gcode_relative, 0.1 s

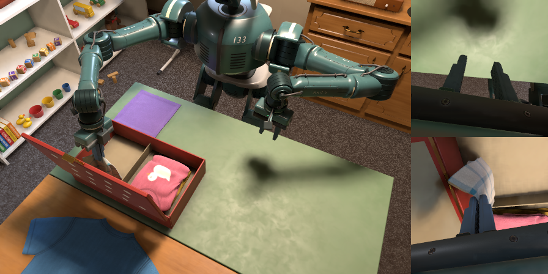R 621 -215 138, 20 0 -98, -98 8 -20, 3. L 327 247 131, 0 0 -100, -20 -98 0, 39. Base. Camera 996 314 946, -56 -25 -79, -39 92 -1

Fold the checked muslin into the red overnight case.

T1 G91 G1 X0.0 Y0.0 Z0.0 A0.0 B0.0 C0.0 S5.5
